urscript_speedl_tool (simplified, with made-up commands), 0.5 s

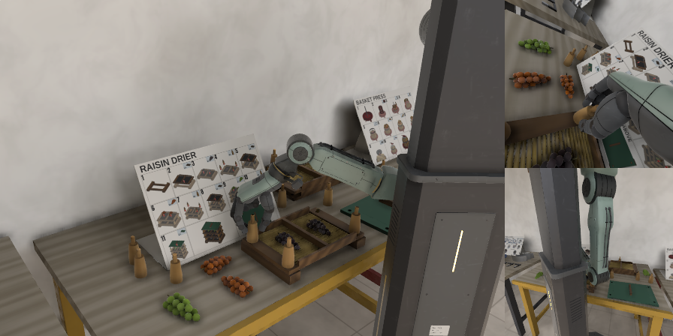R 9 693 1142, 0 100 0, -100 0 1, 29, tips 19 31 148, 31 79 150, 8 78 150, -13 52 67. Base. Camera 782, 0 41 91, 100 -1 0

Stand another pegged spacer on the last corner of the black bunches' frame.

speedl(in_tool([-0.046, -0.026, -0.128, 0.01, 0.02, 0.15]), a=5)
rq_move(170)
set_thumb([0.000, 0.000, 0.000])
set_index([0.000, 0.004, 0.000])
set_middle([0.000, 0.005, 0.000])
set_ring([0.000, -0.005, 0.018])
set_base([0.000, 0.000, 0.000])
